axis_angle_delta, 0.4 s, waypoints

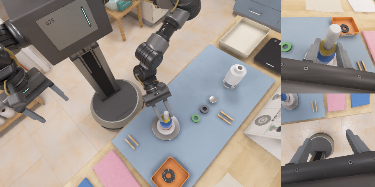R 486 -198 402, 25 7 -96, 26 -97 0, 80. L 653 108 164, 83 -14 -54, -17 -98 0, 36. Base. Camera 831 -43 840, -44 17 -88, 57 81 -12

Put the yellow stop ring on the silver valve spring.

right position: 0.0 0.0 0.0
left position: 0.0 0.0 -0.1; gripper: 5.4
base: 0.0 0.0 0.0
